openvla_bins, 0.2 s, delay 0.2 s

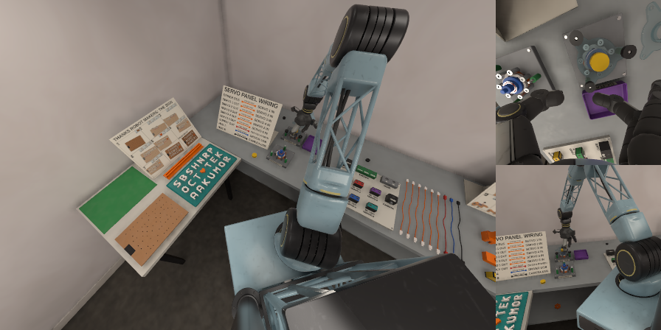R 327 -200 1058, 0 56 83, 80 -50 33, 47, tips 0 -36 158, 30 124 157, 0 34 160, -30 124 157. Base. Camera 872, 0 -56 -83

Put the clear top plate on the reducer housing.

144 108 146 128 99 82 79 128 128 128 128 128 128 128 128 128 128 128 128 128 128 128
